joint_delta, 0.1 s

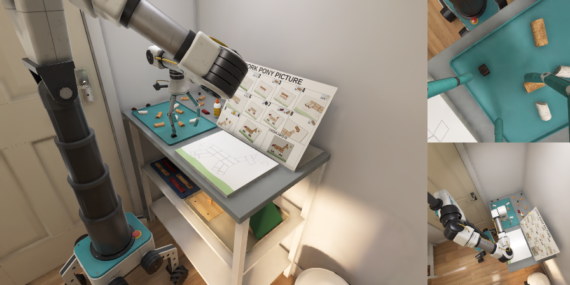R joints 44 42 -84 125 48 -89 63, 375 -101 44, 0 0 -100, 94 33 0, 98, tips 0 -56 200, 48 28 200, -48 28 200. Torso joints 545. Base. Camera -179 -805 532, 61 57 -55, 68 -73 0

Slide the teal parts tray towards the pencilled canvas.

R501497494488498510472530t500484500i515508500m485508500 B500500500
